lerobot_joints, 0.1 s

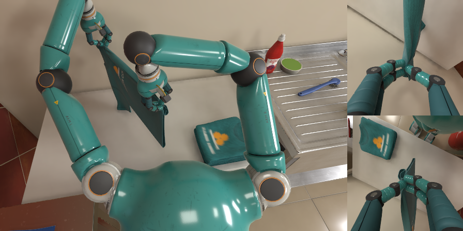R joints 158 27 -62 86 122 -115 -25, 313 79 349, 16 -12 -98, -60 78 -19, 0, tips 0 -6 142, 12 5 144, -12 7 145. L joints 145 66 -81 49 98 -104 -35, 647 335 349, 29 -2 -96, -60 77 -20, 0, tips 0 8 143, 12 -8 144, -12 -7 145. Torso joints 355. Base. Camera -106 32 842, 60 0 -80, 1 -100 0
{"right_j1.pos": 158.2, "right_j2.pos": 27.0, "right_j3.pos": -61.6, "right_j4.pos": 85.5, "right_j5.pos": 121.8, "right_j6.pos": -115.2, "right_j7.pos": -25.2, "right_grip.pos": 0, "right_thumb_x.pos": 0.0, "right_thumb_y.pos": -6.2, "right_thumb_z.pos": 142.2, "right_index_x.pos": 11.5, "right_index_y.pos": 5.2, "right_index_z.pos": 144.2, "right_middle_x.pos": -11.5, "right_middle_y.pos": 6.8, "right_middle_z.pos": 144.5, "left_j1.pos": 144.6, "left_j2.pos": 66.3, "left_j3.pos": -81.0, "left_j4.pos": 49.4, "left_j5.pos": 97.7, "left_j6.pos": -103.6, "left_j7.pos": -35.0, "left_grip.pos": 0, "left_thumb_x.pos": 0.0, "left_thumb_y.pos": 8.0, "left_thumb_z.pos": 142.8, "left_index_x.pos": 11.5, "left_index_y.pos": -7.8, "left_index_z.pos": 144.4, "left_middle_x.pos": -11.5, "left_middle_y.pos": -6.8, "left_middle_z.pos": 144.6, "t1.pos": 355.0, "forward.pos": 0.0, "left.pos": 0.0, "turn_left.pos": 0.0}

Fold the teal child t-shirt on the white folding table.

{"right_j1.pos": 161.2, "right_j2.pos": 28.4, "right_j3.pos": -64.9, "right_j4.pos": 83.3, "right_j5.pos": 121.3, "right_j6.pos": -115.2, "right_j7.pos": -34.3, "right_grip.pos": 0, "right_thumb_x.pos": 0.0, "right_thumb_y.pos": 12.7, "right_thumb_z.pos": 131.0, "right_index_x.pos": 11.5, "right_index_y.pos": -9.0, "right_index_z.pos": 137.1, "right_middle_x.pos": -11.5, "right_middle_y.pos": -8.7, "right_middle_z.pos": 137.2, "left_j1.pos": 145.8, "left_j2.pos": 69.0, "left_j3.pos": -80.8, "left_j4.pos": 50.3, "left_j5.pos": 97.3, "left_j6.pos": -103.6, "left_j7.pos": -31.8, "left_grip.pos": 0, "left_thumb_x.pos": 0.0, "left_thumb_y.pos": -12.4, "left_thumb_z.pos": 131.0, "left_index_x.pos": 11.5, "left_index_y.pos": 7.8, "left_index_z.pos": 137.0, "left_middle_x.pos": -11.5, "left_middle_y.pos": 8.7, "left_middle_z.pos": 137.1, "t1.pos": 354.9, "forward.pos": -0.1, "left.pos": -0.2, "turn_left.pos": 0.0}
